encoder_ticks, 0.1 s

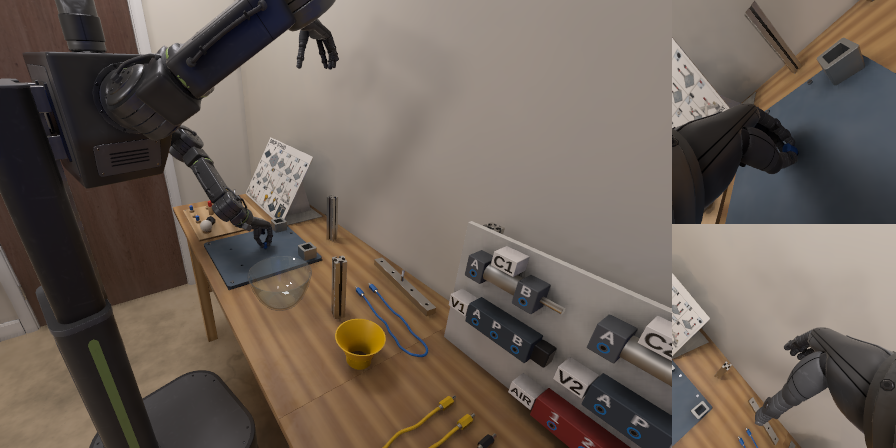R joints 134 41 -103 101 94 -81 60, 517 -142 582, 0 0 -100, 100 0 0, 81, tips 13 -10 103, 18 89 104, 3 89 105, -11 90 102, -24 88 86. L joints 55 16 -115 95 5 -77 113, 418 6 26, 9 1 -100, -100 -3 -9, 6, tips 13 -29 104, 20 -48 106, 4 -47 105, -9 -36 47, -18 -35 42. Torso joints 850. Base. Camera -139 -853 590, 65 62 -44, 69 -72 2
3576,2510,877,3202,3115,1127,2730,81,13,-10,103,18,89,104,3,89,105,-11,90,102,-24,88,86,2671,2231,744,3129,2110,1177,3335,6,13,-29,104,20,-48,106,4,-47,105,-9,-36,47,-18,-35,42,850,0,0,2048

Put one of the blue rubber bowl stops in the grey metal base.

3576,2510,877,3202,3115,1127,2730,81,13,-10,103,18,89,104,3,89,105,-11,90,102,-24,88,86,2662,2226,742,3110,2103,1187,3338,0,14,-39,101,18,-40,103,5,-43,103,-9,-36,47,-18,-35,42,850,0,0,2048
